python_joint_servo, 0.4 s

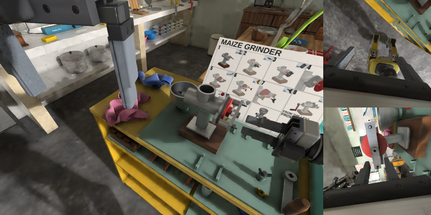R joints 83 74 -116 110 25 37 -52, 427 -166 161, 37 93 -7, 4 -9 -100, 35. L joints 114 38 -61 122 -47 113 -82, 245 134 369, 0 0 -100, 0 -100 0, 110. Torso joints 430. Base. Camera 122 15 470, 73 13 -67, 18 -98 0
right.servo_j([1.445, 1.290, -2.021, 1.916, 0.435, 0.644, -0.902])
right.gripper.move(0.035)
left.servo_j([1.990, 0.669, -1.060, 2.137, -0.821, 1.973, -1.424])
left.gripper.move(0.110)
torso.move(0.430)
base.move(0.000, 0.000, 0.000)

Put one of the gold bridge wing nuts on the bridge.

right.servo_j([1.783, 1.343, -2.163, 1.902, -0.343, 0.808, -0.555])
right.gripper.move(0.032)
left.servo_j([1.992, 0.669, -1.059, 2.135, -0.819, 1.974, -1.424])
